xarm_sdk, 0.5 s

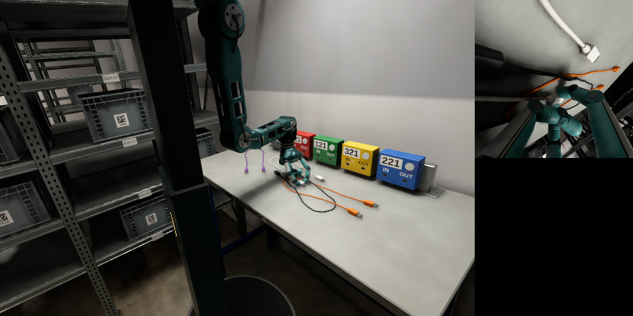R 332 -27 8, -7 -64 -77, -8 -76 64, 24, tips 0 30 105, 13 8 149, -14 8 149. Base. Camera -216 -687 479, 37 85 -38, 90 -43 -10
arm.set_servo_cartesian([331.7, -26.8, 8.0, 139.9, 0.0, -5.8])
arm.set_gripper_position(138)
arm.move_thumb(0.0, 29.6, 105.1)
arm.move_index(13.3, 7.7, 149.2)
arm.move_middle(-13.7, 7.9, 149.4)
base.move(0.0, 0.0, 0.0)

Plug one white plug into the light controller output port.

arm.set_servo_cartesian([338.2, 8.1, 49.3, 140.0, -0.1, 6.4])
arm.set_gripper_position(53)
arm.move_thumb(0.0, 29.5, 104.6)
arm.move_index(-0.9, 0.2, 140.9)
arm.move_middle(0.7, 0.2, 141.0)
